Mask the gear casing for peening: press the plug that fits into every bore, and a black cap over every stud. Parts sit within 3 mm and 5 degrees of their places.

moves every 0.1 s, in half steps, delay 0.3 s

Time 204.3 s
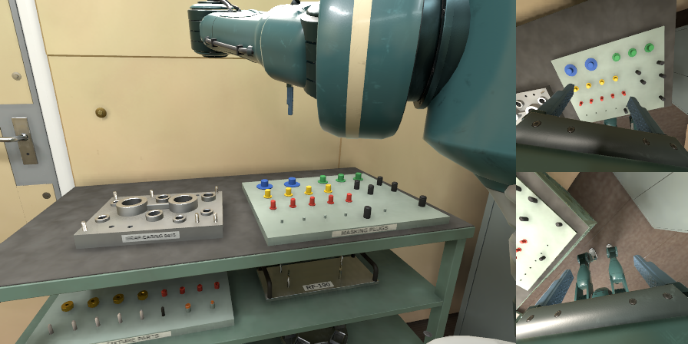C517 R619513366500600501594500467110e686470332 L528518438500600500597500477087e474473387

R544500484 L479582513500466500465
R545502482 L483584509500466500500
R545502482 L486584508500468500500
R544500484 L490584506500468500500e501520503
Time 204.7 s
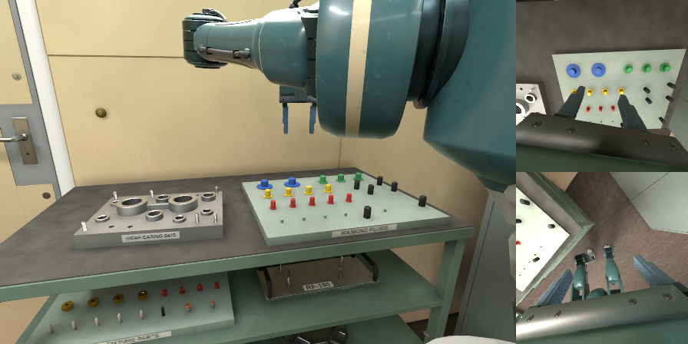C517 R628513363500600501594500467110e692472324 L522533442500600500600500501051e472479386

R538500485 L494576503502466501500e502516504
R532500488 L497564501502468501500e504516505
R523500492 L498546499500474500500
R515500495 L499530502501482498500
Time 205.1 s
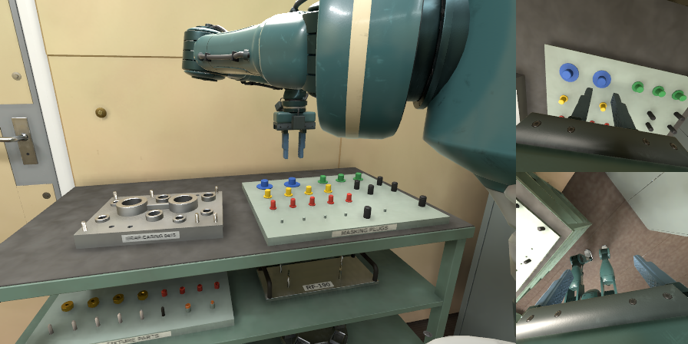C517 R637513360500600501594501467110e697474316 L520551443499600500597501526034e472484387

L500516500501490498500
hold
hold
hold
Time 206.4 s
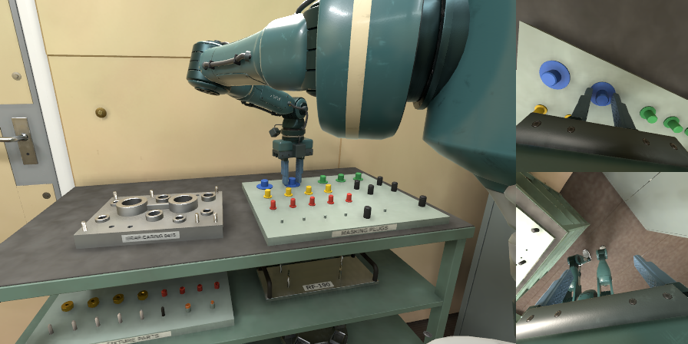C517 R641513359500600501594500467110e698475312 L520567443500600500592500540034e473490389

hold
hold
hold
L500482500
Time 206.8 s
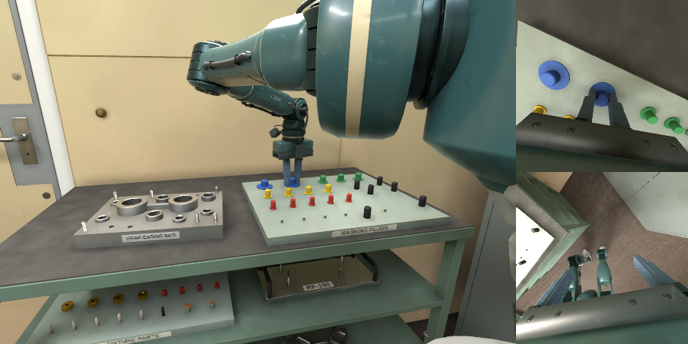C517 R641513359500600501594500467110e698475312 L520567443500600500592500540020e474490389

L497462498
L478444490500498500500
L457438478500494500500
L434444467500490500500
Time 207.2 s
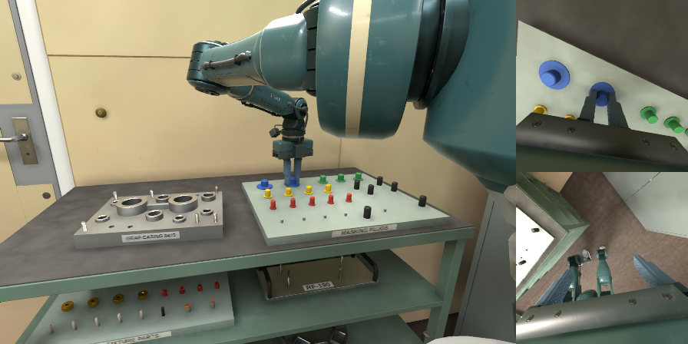C517 R641513359500600500594500467110e698475312 L519565443500600500592500540019e472488388

L418458458499486502500
L408474455499486502500
L407484454500486500500
L406490451498486499500
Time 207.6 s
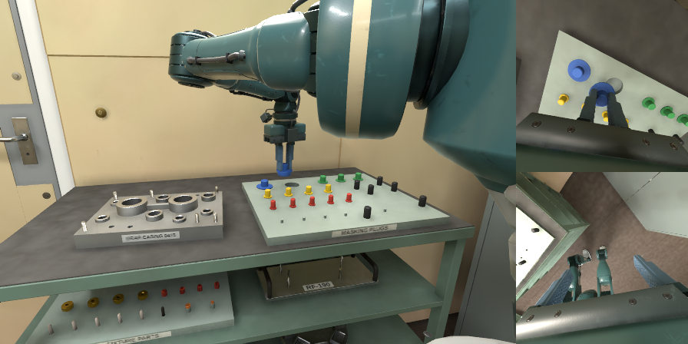C517 R641513359500600501594500467110e698475312 L509553437500600501589500545019e461486377

L406496451498486499500
L405500453499484502500
L407500454499484502500
L407500454499486502500
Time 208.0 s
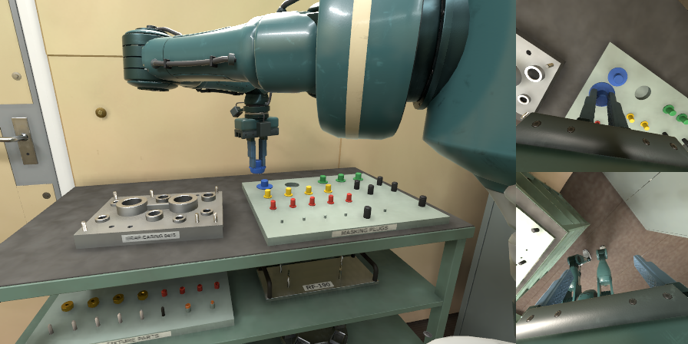C517 R641513359500600501594500467110e698475312 L489550427500600500584500554019e449489360

L405500453500486500500e479524424
L406500451500486500500e484528427
L405500453500486500500
L405500453499484502500
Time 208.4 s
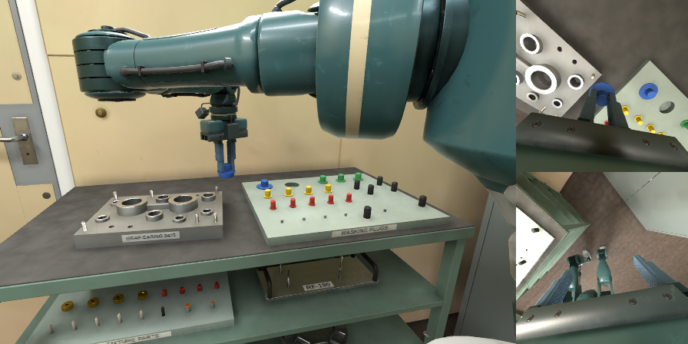C517 R641513359500600501594500467110e698475312 L468550416500600500578500563019e443493343

L405500453499484502500
L408500452500486500500
L408500452500486500500
L412502457499486502500e501510466
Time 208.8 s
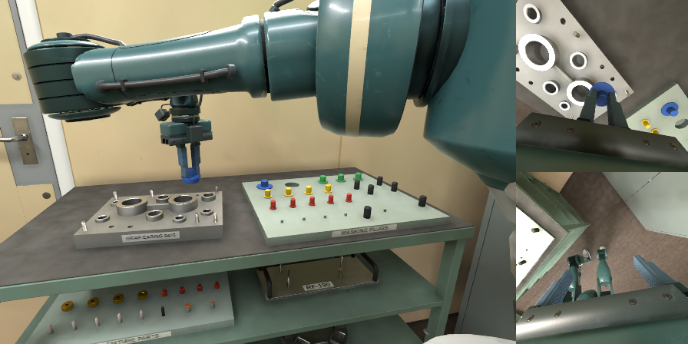C517 R641513359500600501594500467110e698475312 L448550406500600500570500572019e442497329

L421504462499486502500e502514471
L442512472500488500500e502508480
L466516483500492500500
L486514492499496502500
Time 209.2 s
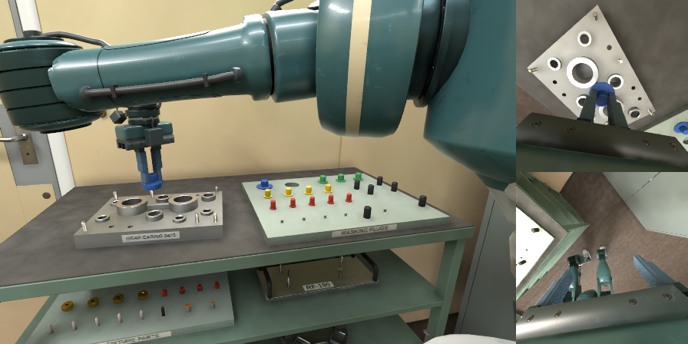C517 R641513358500600501594500467110e698475312 L429550395500600500562500579019e442499321

hold
hold
L500498500
L500500500
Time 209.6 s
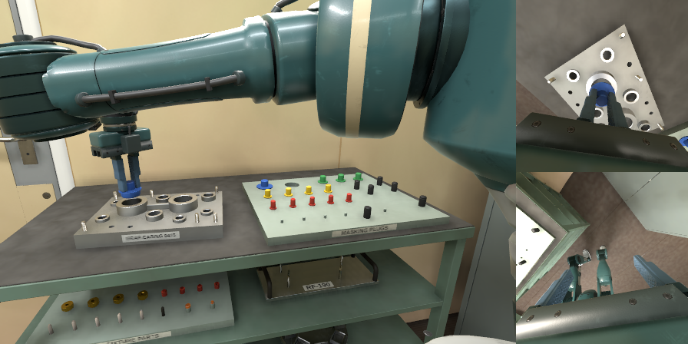C517 R641513359500600501594500467110e698475312 L422553392500600500558500582019e442500320

L500510500
L500520500
L500526500
L500528500
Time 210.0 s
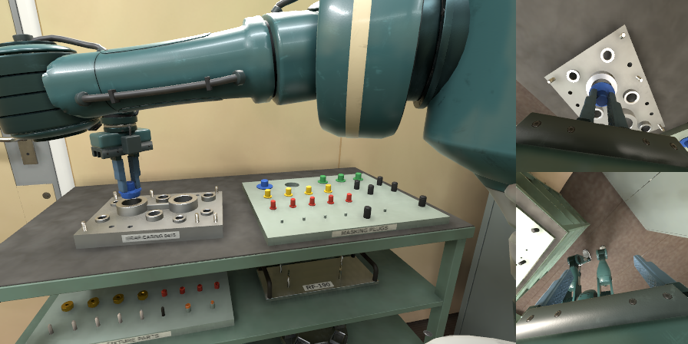C517 R641513359500600501594500467110e698475312 L422553392500600500558501582019e442500320

L500526500
L500526500
L500526500
L500526500
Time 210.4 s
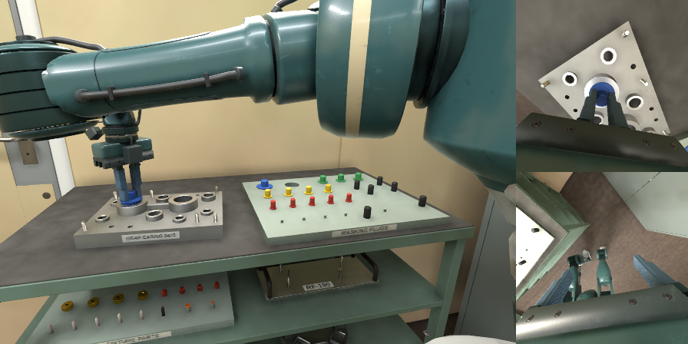C517 R641513358500600501594500467110e698475312 L422559392500600500558501582019e442500320

L500512500e501510498
L500498500
L500494500
hold
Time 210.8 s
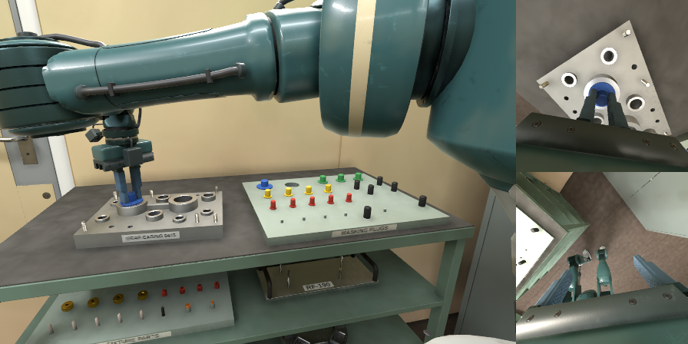C517 R641513358500600501594500467110e698475312 L422559392500600500558500582020e442500320

hold
L499494502500500500515
hold
hold
L501500498
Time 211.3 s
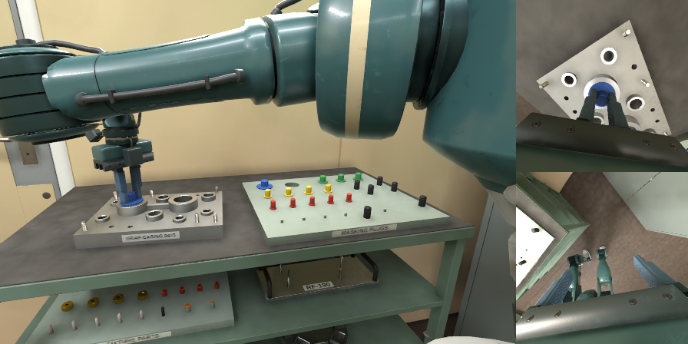C517 R641513359500600501594500467110e698475312 L422559392500600500558500582020e442500319

L501498498
L500482500
L505466503
L533464519
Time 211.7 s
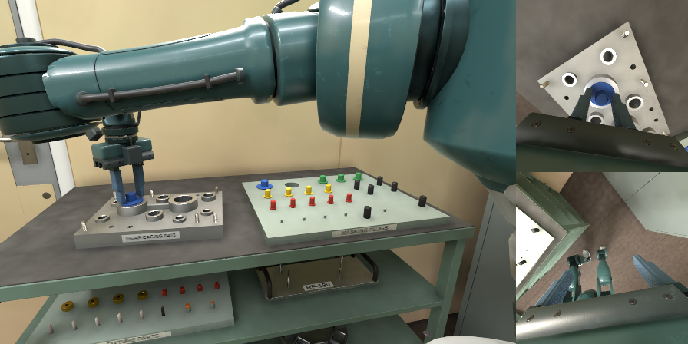C517 R641513359500600501594500467110e698475312 L422558392500600500558500582035e442500320

L561472535e499498522
L581486548500498500500e499498538
L589496553e499494546
L591500554500498500500e501490551
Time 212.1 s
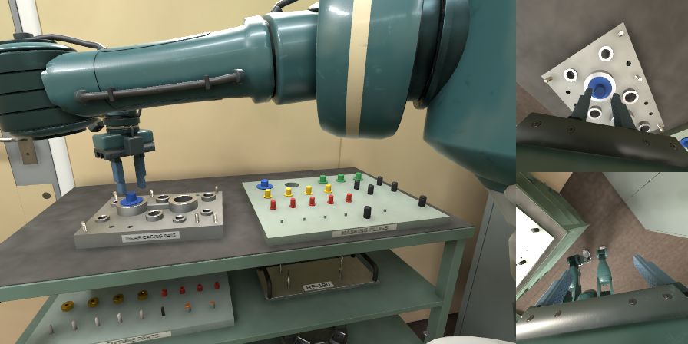C517 R641513358500600501594500467110e698475312 L427552395500600500558500582035e442499322

L592500552e503486559
L593500555500498500500e506482563
L592500552e510482568
L592500552501498498500
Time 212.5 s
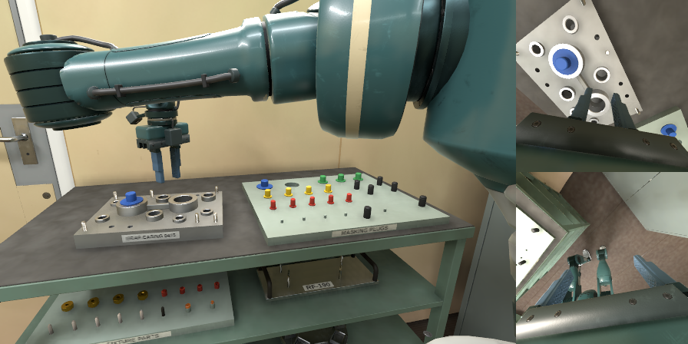C517 R641513359500600501594500467110e698475312 L446551406499600500556500583035e442497333

L591500554501498498500
L591500554
L591500554500498500500
L591504554
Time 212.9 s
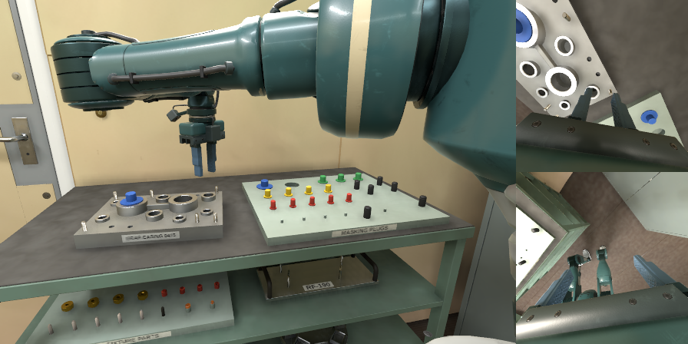C517 R641513359500600501594500467110e698475312 L465550418499600500555500583035e445492349

L591510554501498498500
L582520549501498498500
L571528541
L547532527e535492543
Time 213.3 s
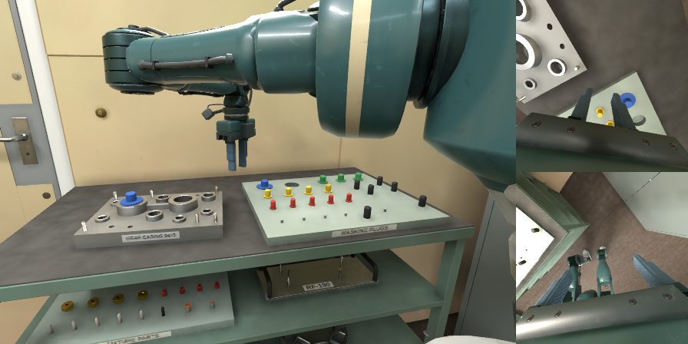C517 R641513359500600501594500467110e698475312 L485551430499600500554501584035e453488366

L526530515
L509516508
L502506501500498500500
hold
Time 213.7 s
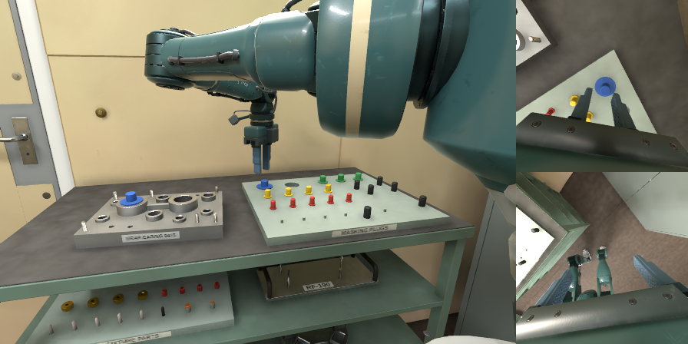C517 R641513359500600500594500467110e698475312 L498557438499600500553501585035e460486376

hold
L498522499
L498540499
L500542500
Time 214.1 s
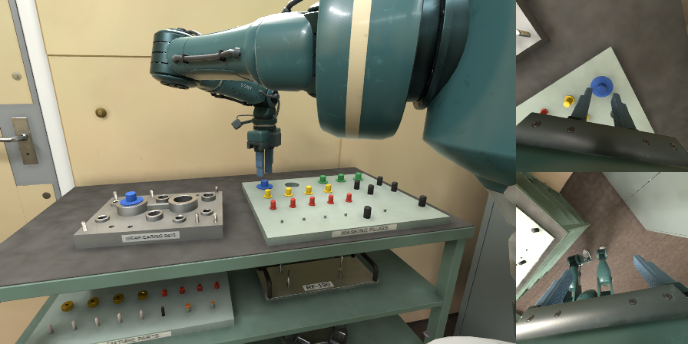C517 R641513359500600501594500467110e698475312 L499559439499600500553500585035e460487377

L500530500501500498465
L500518500
L500508500
hold
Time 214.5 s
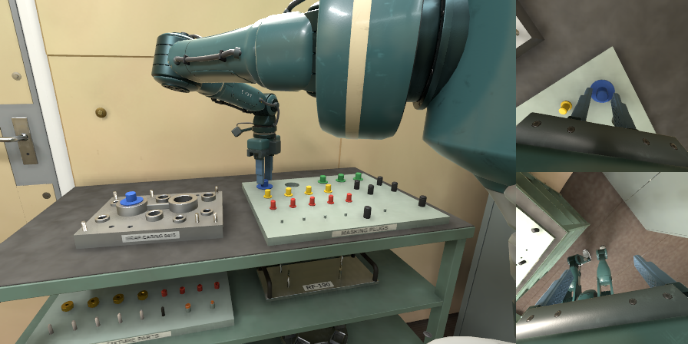C517 R641513359500600501594500467110e698475312 L499566439499600500553500585035e461489378

hold
hold
hold
hold
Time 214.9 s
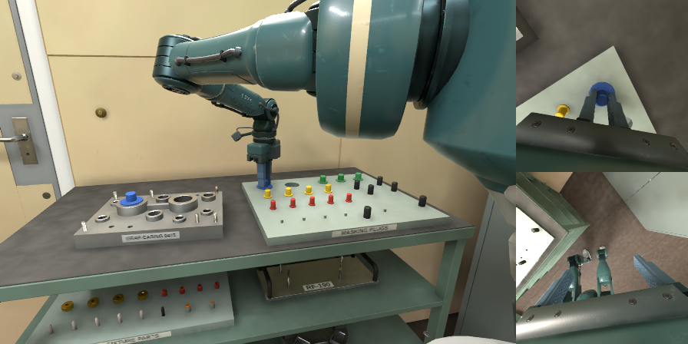C517 R641513359500600501594500467110e698475312 L499567439500600500553500585019e461489378

L500484500
L498464496
L481444485
L461436467
L443444451
L429460439
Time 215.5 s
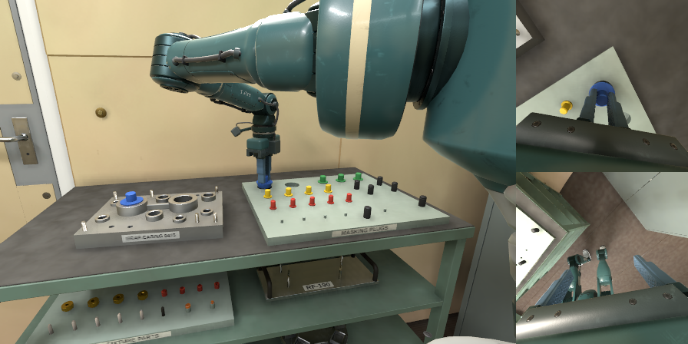C517 R641513359500600500594500467110e698475312 L497560437500600501553500585019e459488375

L422474435
L419484431
L419492431
L418496430
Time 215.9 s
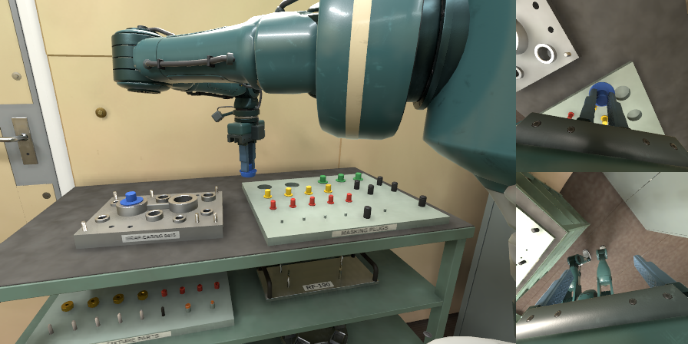C517 R641513359500600501594500467110e698475312 L483551425500600501553499585019e448490358

L418500430e481530408
L419502431e488530412
L425504437e494526421
L431506443e498518430
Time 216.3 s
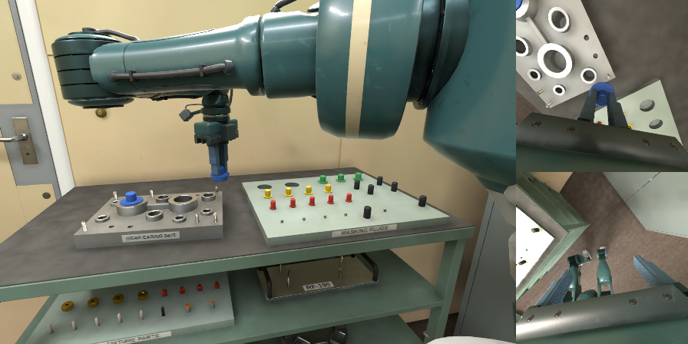C517 R641513359500600501594500467110e698475312 L466550409500600501553499585019e442495338

L452512459e501512450
L471518474
L487512490
L495506497
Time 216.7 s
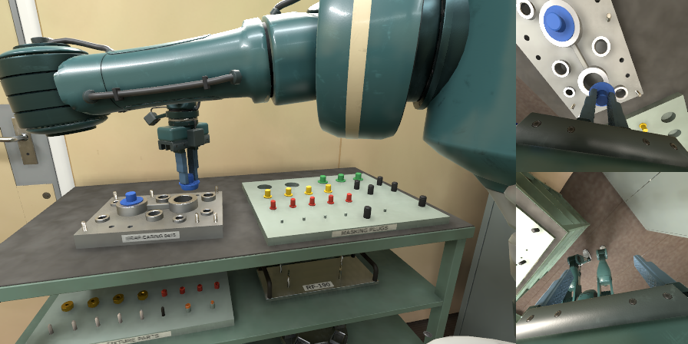C517 R641513358500600501594500467110e698475312 L452551397501600500553499585019e442500323

hold
hold
L503510499
L503522499
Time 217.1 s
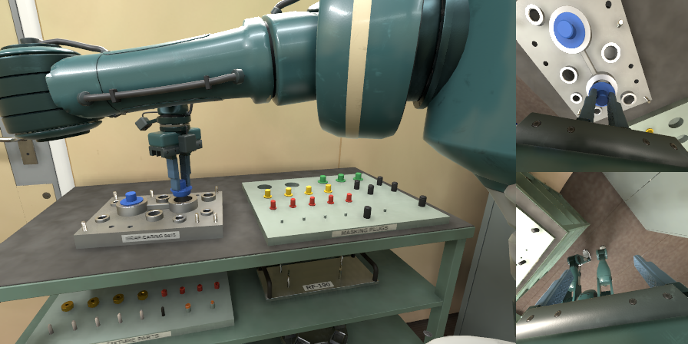C517 R641513359500600501594500467110e698475312 L450553396500600500553500585020e442500321

L502526501
L500526500
L500528500
L500528500
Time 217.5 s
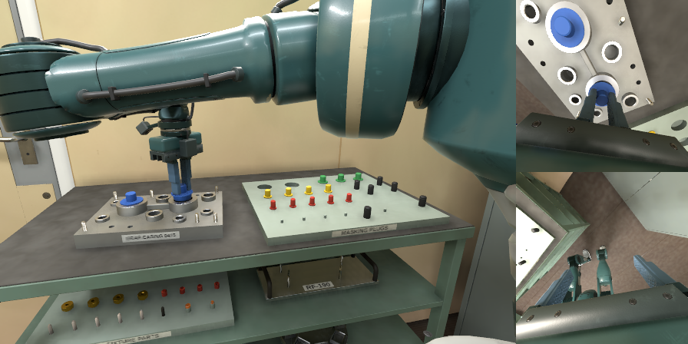C517 R641513359500600501594500467110e698475312 L450557396500600500553500585020e442500321

L500530500e501506503
L500532500e501510498
L498518499
L498504499498502499500
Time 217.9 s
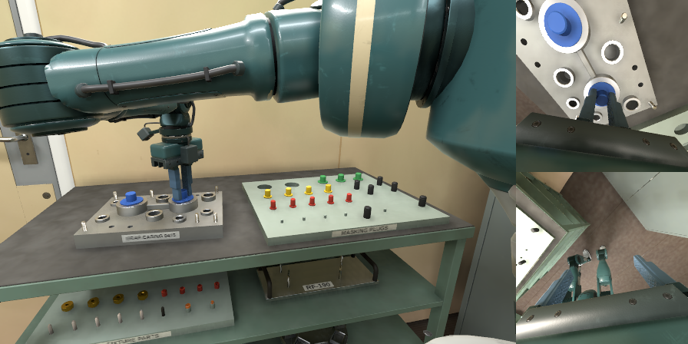C517 R641513358500600501594501467110e698475312 L450559396500600501552500585020e442500322

L500500500
hold
L500500500
hold
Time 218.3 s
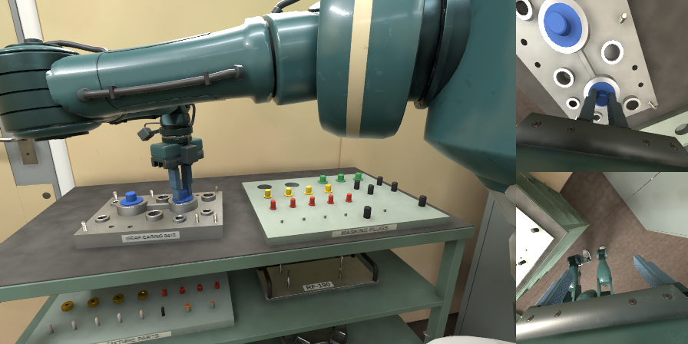C517 R641513359500600500594500467110e698475312 L450559396500600500553500585020e442500321

hold
L500496500
L500494500
hold
hold
L500494500500500500514
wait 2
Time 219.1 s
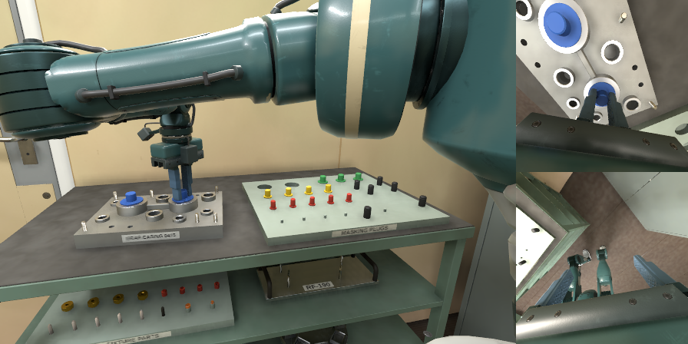C517 R641513359500600500594500467110e698475312 L450559396500600500553500585020e442500321

hold
L500490500
L500470500
L519462511
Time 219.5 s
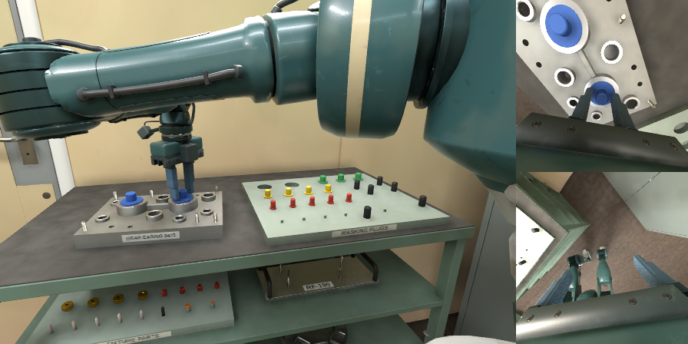C517 R641513359500600501594500467110e698475312 L450558396500600500553500585034e442500321

L553468528e499496538
L583480545e500490564
L595492552e504486578
L598498551500500500497
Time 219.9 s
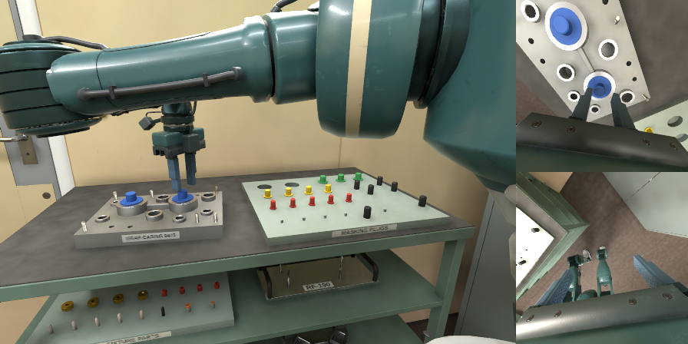C517 R641513358500600501594500467110e698475312 L455551399500600500553500585034e442499325

L599500552
L599502552
L598500554
L598500554
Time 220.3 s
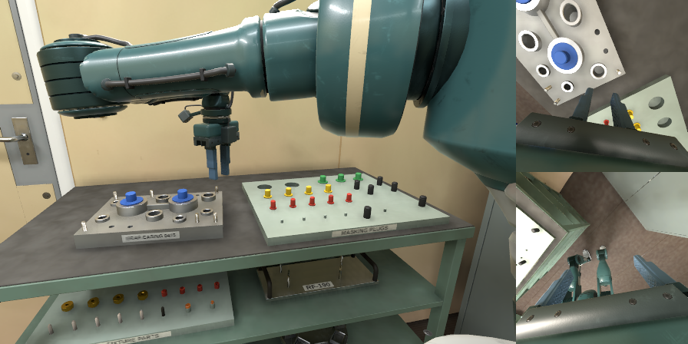C517 R641513359500600501594500467110e698475312 L476550410499600500553500585031e443494343

L598500554
L598500554
L598498554
L599498552
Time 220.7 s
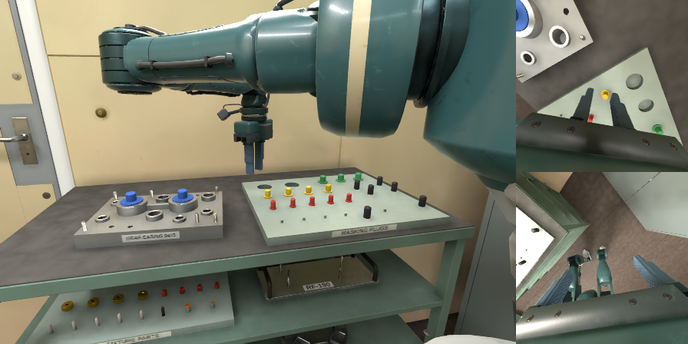C517 R641513359500600501594500467110e698475312 L497550422499600500553500585031e451488364

L599500552e577482578
L598502554e585482574
L598504554
L593512551
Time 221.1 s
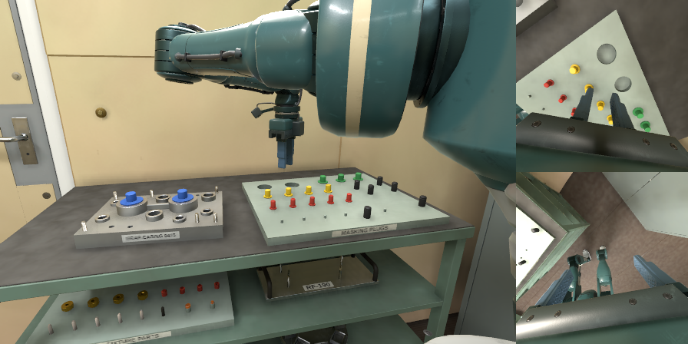C517 R641513359500600501594500467110e698475312 L519550434499600500553500585031e466484382

L584524546
L564534537
L538536522
L517526510
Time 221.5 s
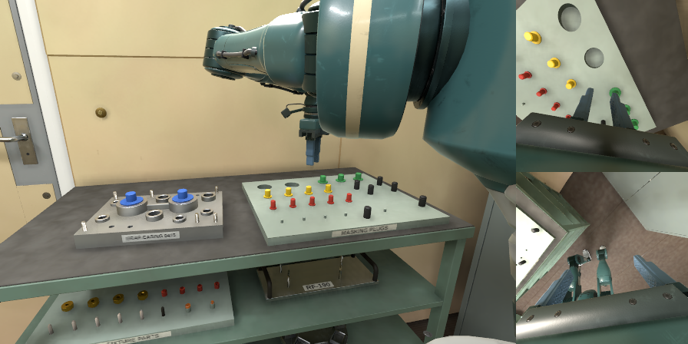C517 R641513359500600501594500467110e698475312 L539553445499600500553500585031e485483395

L505512503
L499504502500500500500
hold
hold
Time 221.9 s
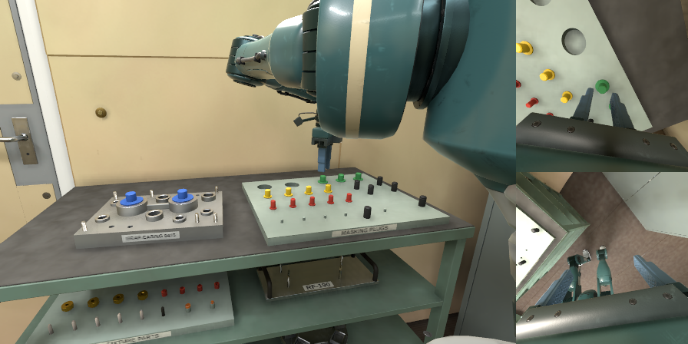C517 R641513359500600501594500467110e698475312 L544558448500600501553500585031e491486398

L498520499
L498540499
L500542500
L500530500500500500468
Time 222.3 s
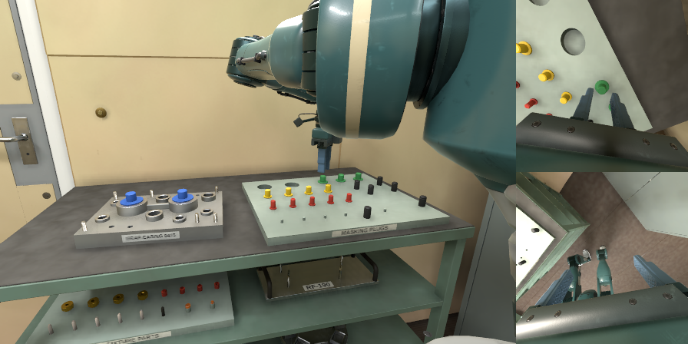C517 R641513358500600501594500467110e698475312 L544560448499600500553500585031e492487398

L500518500
L499510502
hold
hold
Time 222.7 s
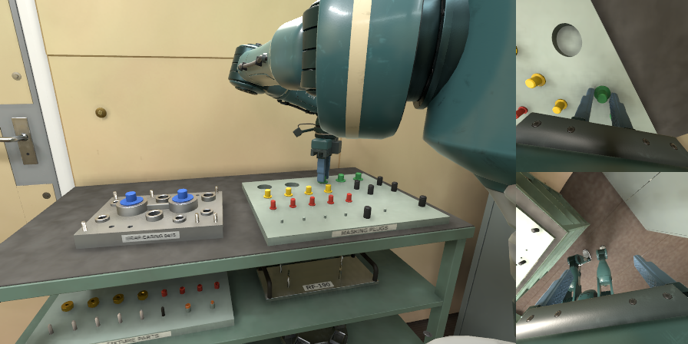C517 R641513359500600501594500467110e698475312 L544567448499600500553500585020e493490399

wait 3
L500482500
L497460498
L477440487
L456432473e447464477
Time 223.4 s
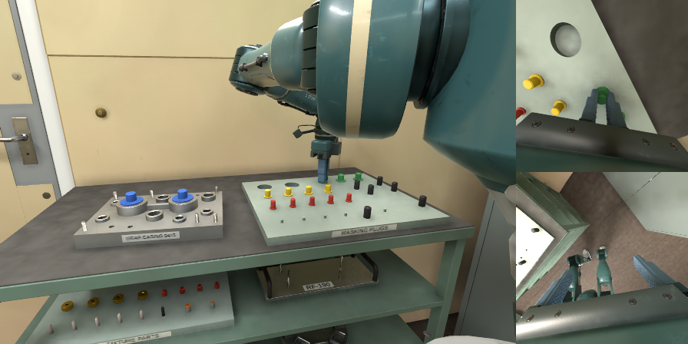C517 R641513358500600501594500467110e698475312 L544567448499600500553500585016e492489399

L433438460e427468463
L420454450e412478448
L410468444
L408476443
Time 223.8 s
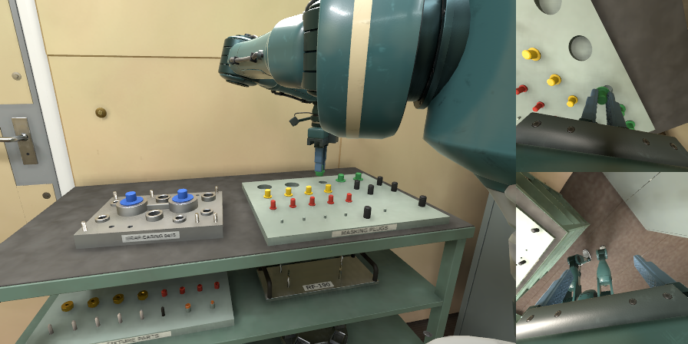C517 R641513359500600501594500467110e698475312 L538554444500600501553499585016e481483393

L406488442
L405494441
L405498441
L405498444
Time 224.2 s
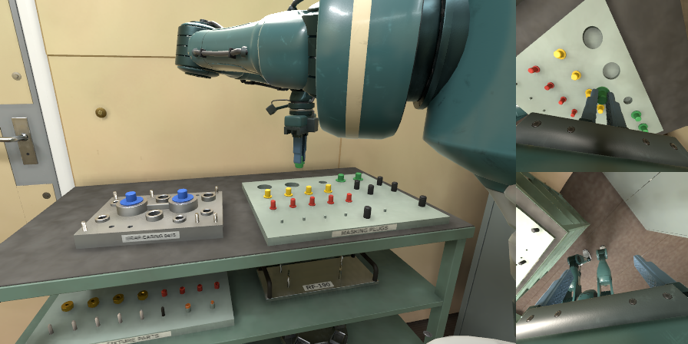C517 R641513359500600501594500467110e698475312 L519548432500600501553500585016e463483379

L405500444
L406502442
L405502441
L406500442
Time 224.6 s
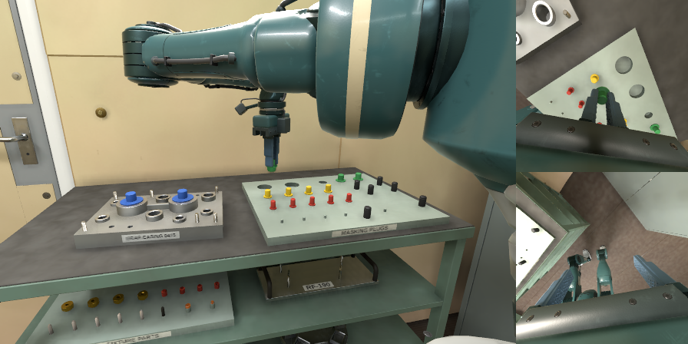C517 R641513359500600501594500467110e698475312 L498547419500600501553500585016e449489359

L406500442e478538400
L405500444e487536405
L405500444e494530409
L405502444e500526415
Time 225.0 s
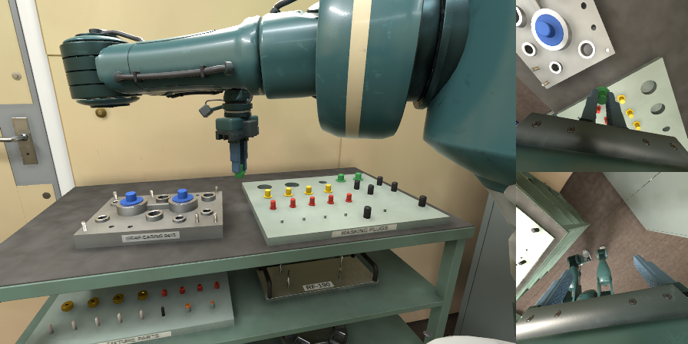C517 R641513359500600501594500467110e698475312 L478547407500600500553500585016e442496338

L406504442e505520422
L408508443500500500500e509516424
L414518449e511512437
L425530455e511510449
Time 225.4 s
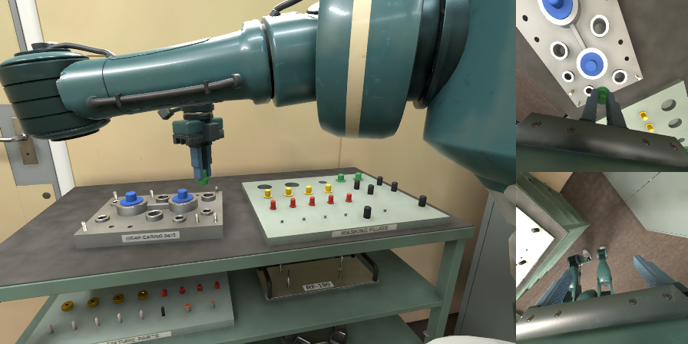C517 R641513359500600501594500467110e698475312 L458547394500600500553500585016e442502319

L449534469e508508466
L473532482
L490518494
hold
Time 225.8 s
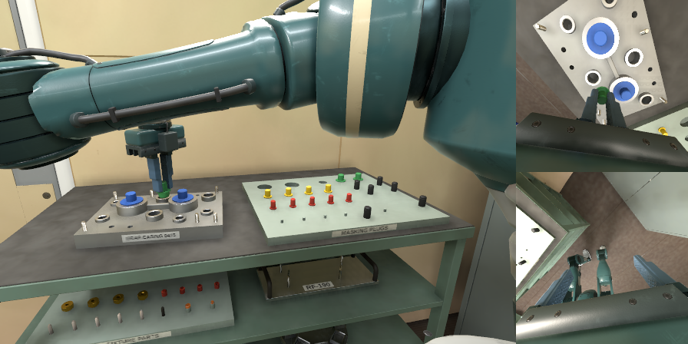C517 R641513359500600501594500467110e698475312 L441552383501600500553500585016e445505308

hold
L502500501
hold
hold
L502510501
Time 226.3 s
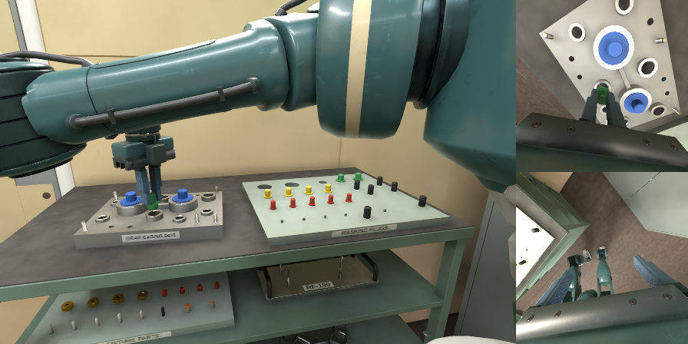C517 R641513359500600501594500467110e698475312 L439556381500600500553500585016e445505307

L502518501
L500524500
L500526500
L500528500
L500528500e502510501
